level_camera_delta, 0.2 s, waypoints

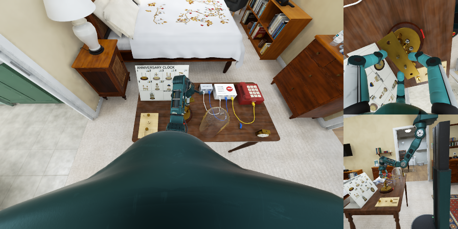R 97 684 476, -1 100 0, -76 0 -65, 56, tips 0 -43 152, 25 14 153, -33 19 151. Base. Head -3 62. Camera 877, 0 89 46, 100 0 0

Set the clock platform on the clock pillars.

R489510495500502499485t500511498i471484484m517490494 B500500500
